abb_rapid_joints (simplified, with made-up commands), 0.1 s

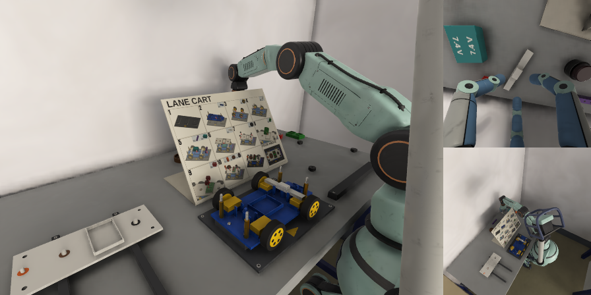R joints 14 46 47 3 76 -88, 624 -155 67, 0 0 -100, 29 96 0, 48, tips 0 -32 147, 28 16 147, -28 16 147. Torso joints 165. Base. Camera -90 543 360, 71 -60 -37, -64 -77 0
MoveAbsJ [13.9,46.0,47.2,2.7,75.9,-87.5], v10, fine, tool0;
g_MoveTo 48.3;
Set_thumb [0.0,-31.7,146.7];
Set_index [28.0,16.4,147.0];
Set_middle [-28.0,16.1,147.1];
Set_torso [164.8];
Set_base [0.0,0.0,0.0];

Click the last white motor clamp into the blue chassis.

MoveAbsJ [13.7,46.5,50.2,2.7,72.4,-87.6], v150, fine, tool0;
g_MoveTo 48.2;
Set_thumb [0.0,-31.8,146.7];
Set_index [28.0,16.5,147.0];
Set_middle [-28.0,16.2,147.1];
Set_base [-0.1,0.0,0.0];
